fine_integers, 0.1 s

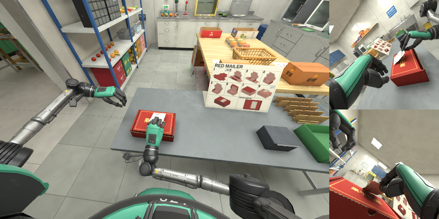R 437 96 128, 93 -4 -37, 37 -1 93, 0, tips 16 38 123, 21 47 125, 4 50 125, -12 47 121, -27 49 109. L 503 288 163, 9 -47 -88, -23 85 -48, 8, tips 15 -35 125, 21 -58 125, 4 -58 125, -13 -59 122, -27 -61 110. Base. Head 6 44. Camera 106 9 588, 67 8 -74, 11 -99 -1
43729,9636,12778,15072,14508,9780,0,1556,3774,12345,2094,4749,12471,431,5019,12486,-1229,4717,12140,-2732,4913,10928,50279,28829,16349,-3852,29867,-7608,816,1455,-3519,12457,2096,-5823,12506,351,-5847,12506,-1271,-5895,12156,-2722,-6105,10963,0,0,0,1067,7746

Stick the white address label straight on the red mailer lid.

43584,9640,12260,15084,14509,9781,0,1825,5177,11841,1972,3777,12079,422,4653,12308,-1229,4708,12139,-2735,4907,10928,50736,27001,15430,-1820,30106,-8478,801,1460,-3521,12458,2117,-5746,12531,349,-5850,12503,-1272,-5891,12159,-2722,-6101,10965,-7,8,0,1065,7746
